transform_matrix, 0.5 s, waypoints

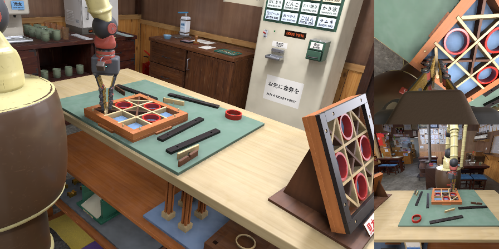R 400 8 65, 0 1 -100, 71 -71 0, 7. Base. Camera -249 -889 507, 71 56 -42, 65 -76 8
matrix: 0.705 0.709 0.005 0.400 0.709 -0.705 0.007 0.008 0.008 -0.001 -1.000 0.065; gripper: 0.007
base: 0.000 0.000 0.000

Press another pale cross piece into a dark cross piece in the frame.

matrix: 0.706 0.709 0.005 0.400 0.709 -0.706 0.006 0.008 0.008 -0.001 -1.000 0.064; gripper: 0.018
